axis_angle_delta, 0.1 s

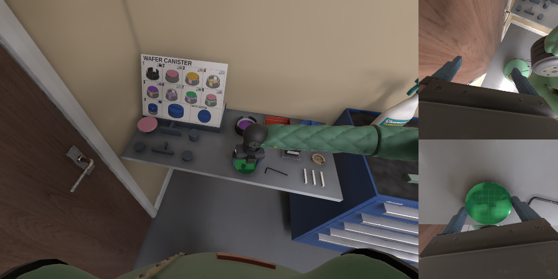R 556 -179 881, 7 0 -100, -2 -100 0, 99. L -9 453 1543, 47 19 -86, 0 -98 -22, 110. Base. Head -2 52. Camera 135 -5 1595, 62 -2 -79, -3 -100 0

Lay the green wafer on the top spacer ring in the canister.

right position: 0.0 0.0 1.6; rotation: 0.00 -1.00 0.00 2.2; gripper: 9.6
left position: 0.0 0.0 0.0
base: 0.0 0.0 0.0
